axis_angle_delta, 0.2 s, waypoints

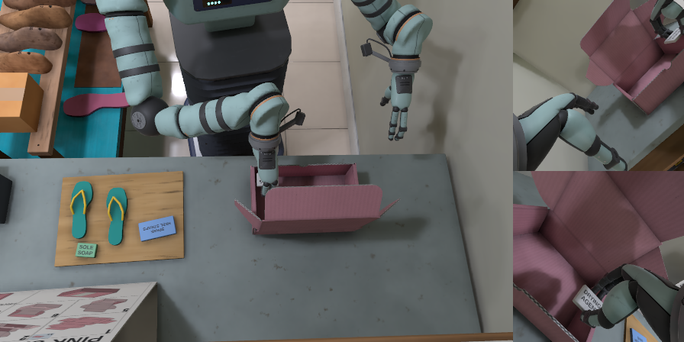R 499 1 107, 0 -2 -100, 99 -16 0, 28, tips 13 13 104, 18 54 105, 3 54 104. L 422 301 160, 20 -3 -98, -97 14 -21, 81, tips 13 11 103, 18 -89 104, 4 -90 105. Base. Camera 771 -115 981, -32 10 -94, 20 98 4

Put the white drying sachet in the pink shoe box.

right position: 0.4 1.1 -3.3; rotation: 0.95 -0.11 0.30 0.8; gripper: 1.3; thumb: 0.1 1.0 -0.2; index: 0.0 -0.7 -0.2; middle: 0.0 -0.3 -0.1
left position: 0.0 0.0 0.0; rotation: 0.25 0.86 -0.45 0.1; thumb: 0.0 0.0 0.0; index: 0.0 0.0 0.0
base: 0.0 0.0 0.0
